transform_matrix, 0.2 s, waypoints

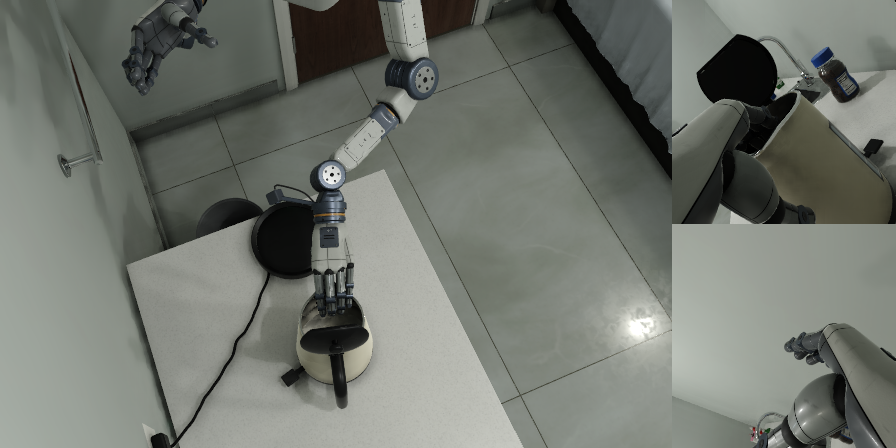R 491 22 1512, 64 75 17, 77 -64 -7, 96, tips 15 -12 123, 21 106 124, 4 106 125, -13 107 122, -28 104 102. L 603 292 1068, 48 23 -85, -77 -36 -53, 78, tips 15 0 124, 21 -93 125, 4 -94 125, -12 -94 122, -28 -95 107. Camera 967 499 2299, -37 -18 -91, -39 92 -2
right matrix: -0.058 0.767 0.639 0.491 -0.177 -0.638 0.749 0.022 0.982 -0.070 0.173 1.512; gripper: 0.096; thumb: 0.015 -0.012 0.123; index: 0.021 0.106 0.124; middle: 0.004 0.106 0.125; ring: -0.013 0.107 0.122; little: -0.028 0.104 0.102
left matrix: 0.424 -0.770 0.476 0.603 -0.905 -0.356 0.232 0.292 -0.009 -0.529 -0.848 1.068; gripper: 0.078; thumb: 0.015 0.000 0.124; index: 0.021 -0.093 0.125; middle: 0.004 -0.094 0.125; ring: -0.012 -0.094 0.122; little: -0.028 -0.095 0.107

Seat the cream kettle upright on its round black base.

right matrix: -0.059 0.767 0.639 0.491 -0.178 -0.638 0.749 0.022 0.982 -0.070 0.174 1.512
left matrix: 0.426 -0.770 0.475 0.603 -0.905 -0.357 0.232 0.292 -0.009 -0.529 -0.849 1.068; gripper: 0.068; thumb: 0.015 -0.008 0.124; index: 0.021 -0.085 0.125; middle: 0.004 -0.087 0.125; ring: -0.012 -0.087 0.122; little: -0.028 -0.092 0.108
